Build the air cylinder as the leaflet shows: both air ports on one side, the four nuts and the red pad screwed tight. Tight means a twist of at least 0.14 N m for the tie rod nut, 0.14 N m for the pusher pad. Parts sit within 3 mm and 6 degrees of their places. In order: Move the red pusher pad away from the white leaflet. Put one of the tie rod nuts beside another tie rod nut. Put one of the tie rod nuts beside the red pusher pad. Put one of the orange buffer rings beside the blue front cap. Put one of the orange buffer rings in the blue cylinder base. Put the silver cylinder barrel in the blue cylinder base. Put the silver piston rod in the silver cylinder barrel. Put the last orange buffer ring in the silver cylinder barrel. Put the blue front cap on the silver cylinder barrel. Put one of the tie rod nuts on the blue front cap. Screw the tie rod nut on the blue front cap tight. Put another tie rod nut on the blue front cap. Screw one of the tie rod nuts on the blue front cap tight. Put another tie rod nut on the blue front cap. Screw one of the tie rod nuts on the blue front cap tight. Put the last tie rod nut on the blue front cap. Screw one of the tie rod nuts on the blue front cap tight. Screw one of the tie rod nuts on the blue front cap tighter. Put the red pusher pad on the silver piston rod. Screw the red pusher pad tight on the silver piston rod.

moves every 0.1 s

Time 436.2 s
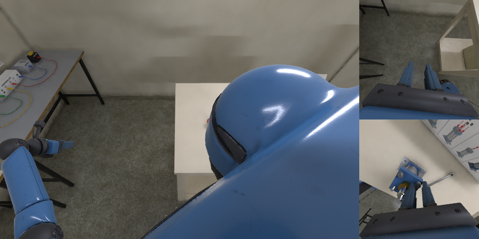C552 R641681385500600500571500571019e583616331 L371670347509582556599500484031e415627251 E452552

hold
R500498499500497500500
R506499497501487499500
R513499495501474499500
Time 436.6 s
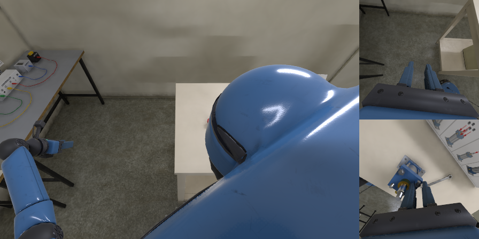C552 R642681385501600500564500577019e583616331 L372670347509582556599500484031e416627251 E452552

R513499500501459499500
R509499508500447499500
R504500512499443499500
R500499513499442499500
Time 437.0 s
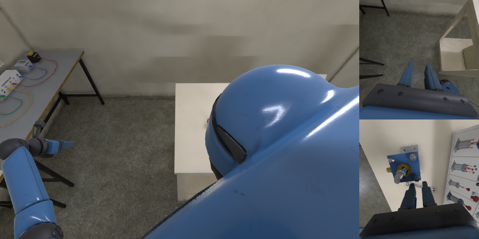C552 R646681388501600501495499600019e587608334 L372670347509582556599500484031e415628252 E452552

R496499513499442499500
R493499511500442499500
R491499508500442500500
R489499507499443499500
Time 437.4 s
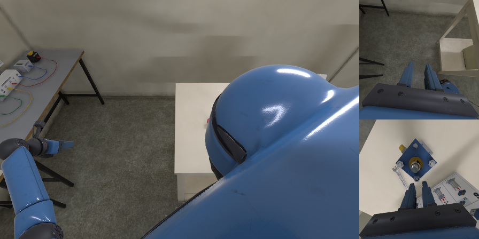C552 R643680393501600501413500549019e587604337 L372670347509582556599500484031e416627251 E452552

R488499505499443499500
R487501501499442500500
R488500497499442499500
R490500493499444499500
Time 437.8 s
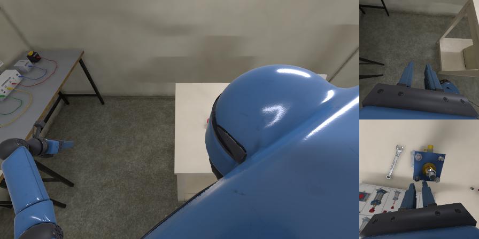C552 R638680393502600501407502463019e582613335 L372670347509582556599500484031e416627251 E452552

R497500488499454501500
R503500486499467502500
R504500491499483501500
R502500496499495500500
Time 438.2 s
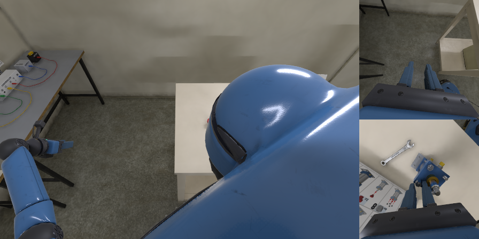C552 R638680389500600500430500429019e581617333 L372670347509582556599500484031e416627251 E452552

hold
hold
R500499498500500500481
hold
hold
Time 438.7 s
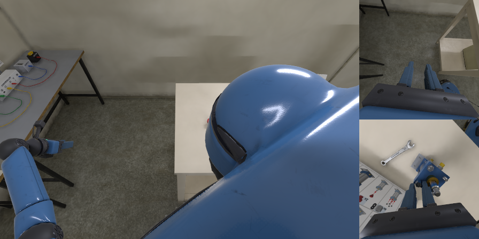C552 R638680389500600500430500428019e581617332 L372670347509582556599500484031e416627251 E452552

hold
hold
hold
R500499499500505500500
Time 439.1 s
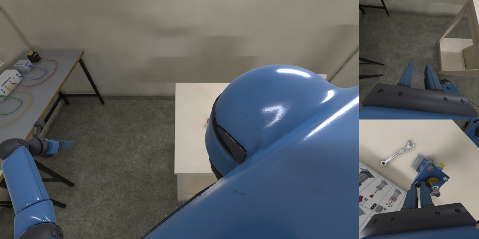C552 R638680388500600500430500428012e581617332 L372670347509582556599500484031e416627251 E452552

R502500500500526500500
R503500501500547500500
R504500500500557500500
R504500500500559500500
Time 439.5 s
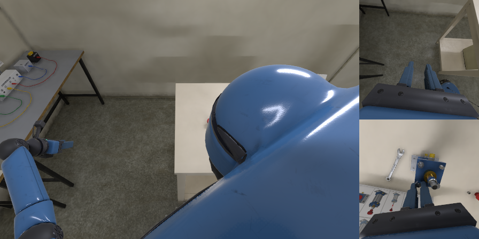C552 R639680389500600500402500480012e582615333 L372670347509582556599500484031e416627251 E452552

R504500498500559500500
R504500497500559500500
R503500497500559500500
R502500496500558500500
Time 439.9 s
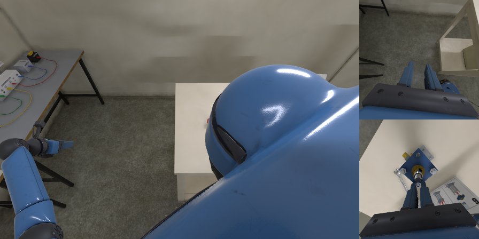C552 R641680389501600500417500556012e584613333 L372670347509582556599500484031e415627251 E452552

R501500495500558501500
R500500495500559501500
R499500495500559500500
R498500495500559500500
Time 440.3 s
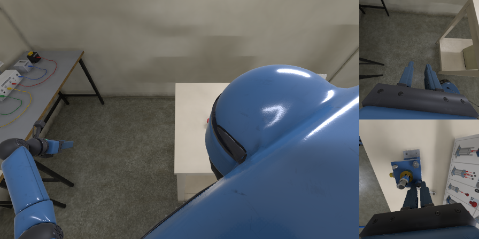C552 R642680387500600500503500600012e584614332 L372670347509582556599500484031e415627251 E452552

R497500496500559501500
R497500496500554500500
R497500498500533500500
R498500500500512500500
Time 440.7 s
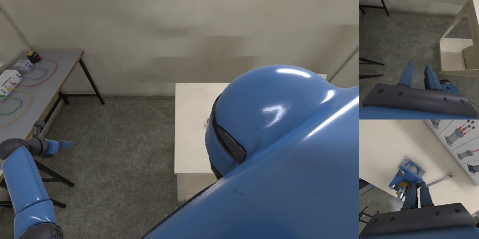C552 R642681385500600500569500573012e583616331 L372670347509582556599500484031e415628251 E452552

hold
hold
R499500501500500501514
R499500501500500501506
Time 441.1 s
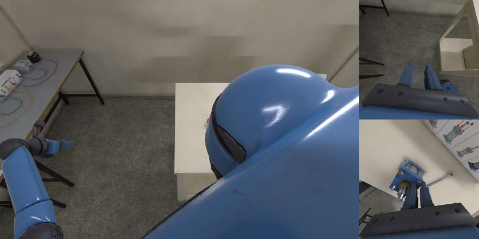C552 R642681385500600500571500571012e583616331 L372670347509582556599500484031e415627252 E452552

hold
hold
hold
hold
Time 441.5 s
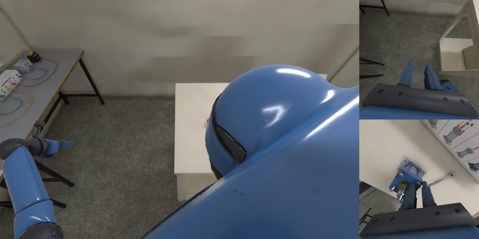C552 R641681385499600500571501571018e583616331 L372670347509582556599500484031e415627251 E452552

R500498498501497499500
R506499497501487499500
R512500495500474499500
R514500500500459499500
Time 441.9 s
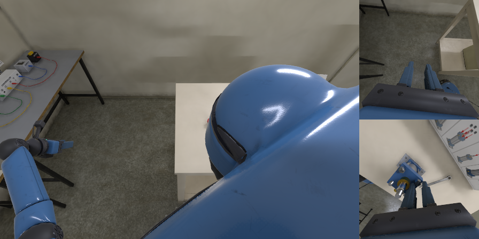C552 R643681385501600500560499580018e585615330 L372670347509582556599500484031e416627251 E452552

R510500507500448499500
R504499511500443499500
R499499513499442499500
R495499513499442499500
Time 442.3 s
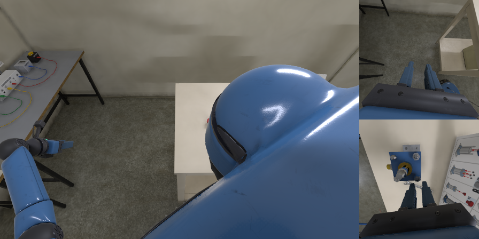C552 R646681389501600501473500596018e588606335 L372670347509582556599500484031e415628252 E452552

R493499512499442499500
R491500509499442500500
R490499507500442500500
R488499504500442499500
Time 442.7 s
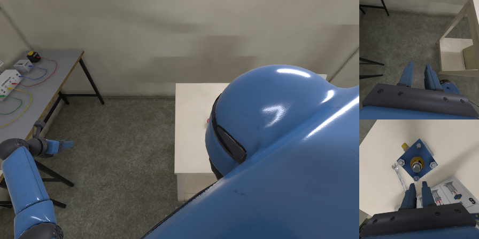C552 R642681393501600501408501539018e586605337 L372670347509582556599500484031e416627251 E452552

R488500501499442499500
R488500497499442499500
R490499493499444500500
R496500488499455501500
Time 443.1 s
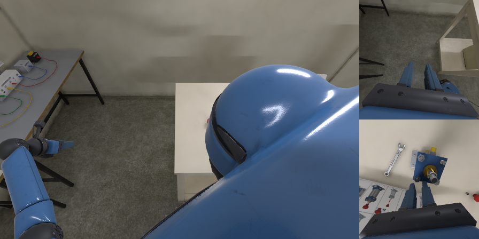C552 R638681393502600501407502463018e581615334 L372670347509582556599500484031e416627251 E452552

R503500486499468501500
R504501491499482501500
R502500496
hold
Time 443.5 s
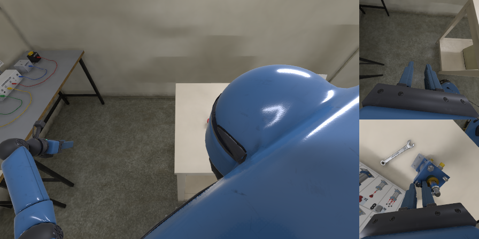C552 R638681389500600500430500428018e581617332 L372670347509582556599500484031e415627251 E452552

hold
R500500499500501500482
hold
hold
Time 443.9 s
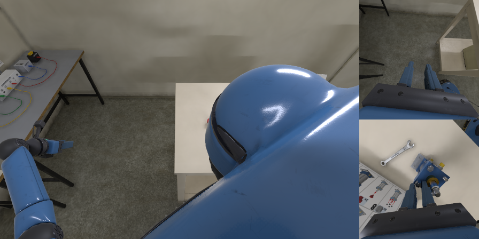C552 R638681389500600500430500429018e582617332 L372670347509582556599500484031e416627251 E452552

hold
hold
hold
R500499499500504500500
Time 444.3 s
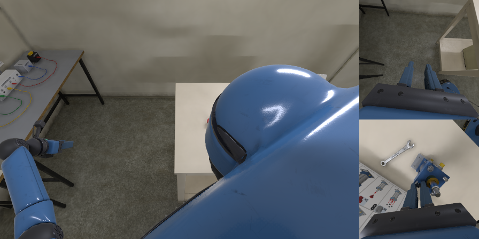C552 R638681389500600500430500429012e581617332 L372670347509582556599500484031e416627251 E452552

R502499500500525500500
R503499501500547500500
R504499501500556500500
R504499500500558500500
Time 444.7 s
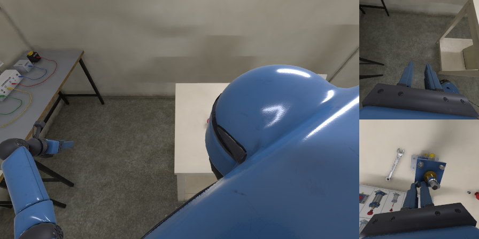C552 R639681389500600500405500470012e582615333 L372670347509582556599500484031e416627251 E452552

R504499499500559500500
R504499498500559500500
R503499497500558500500
R502499496500558500500
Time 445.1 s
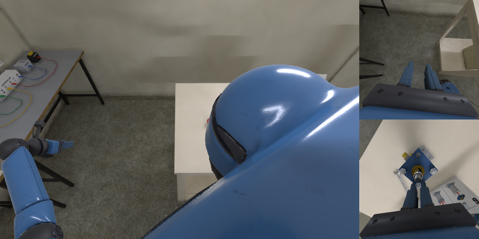C552 R641681389501600500417500556012e584613333 L372670347509582556599500484031e415627251 E452552

R501500496500558501500
R500500496500558501500
R499499496500558500500
R498499496500558500500
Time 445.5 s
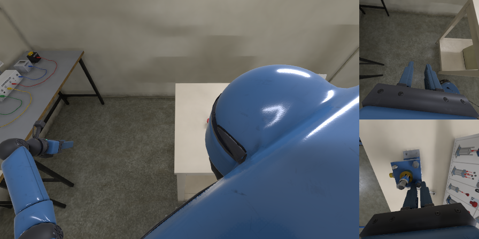C552 R642681387500600500492500600012e584614333 L372670347509582556599500484031e415628252 E452552

R497499496500558500500
R497499497500554500500
R497499498500533500500
R498499500500511500500
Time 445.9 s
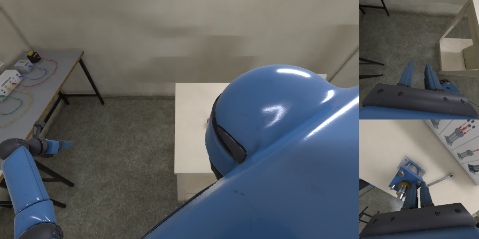C552 R642681385500600500569500572012e583616331 L372670347509582556599500484031e415628252 E452552

hold
hold
R499499501500500500514
R499499501500500501506
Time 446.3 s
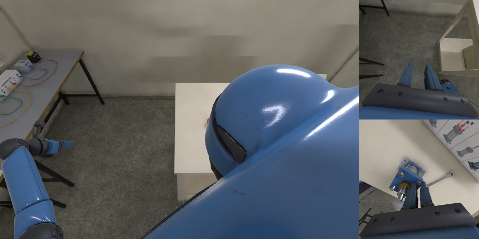C552 R642681385500600499571500570012e583616331 L372670347509582556599500484031e415627252 E452552

hold
R499499501500499500500
hold
hold
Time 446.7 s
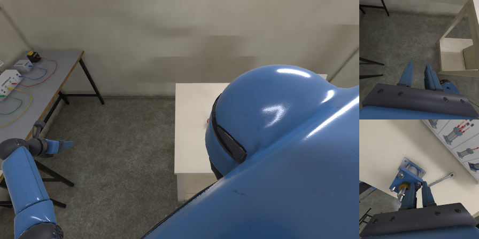C552 R641681385500600499571500571018e583616331 L372670347509582556599500484031e416627251 E452552

R501498499501497500500
R507499497502487499500
R513500496502474497500
R513500501501459497500
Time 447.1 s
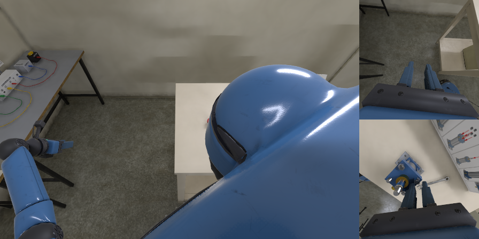C552 R645681385502600502547497588018e584617330 L372670347509582556599500484031e416627251 E452552

R509499507499448498500
R504499511498444499500
R499500513498442499500
R496499513499442498500
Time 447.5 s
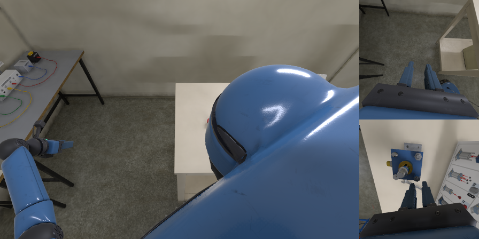C552 R646681390503600502463499593018e587608334 L372670347509582556599500484031e416627251 E452552

R493499512499442498500
R491499509499442499500
R489499506498442499500
R488500504498442499500
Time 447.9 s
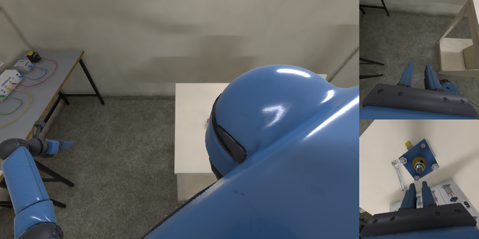C552 R642680394503600502404502529018e585608336 L372670347509582556599500484031e416627252 E452552

R487501502499442499500
R488500497499442499500
R490500492498444499500
R497500488498455500500
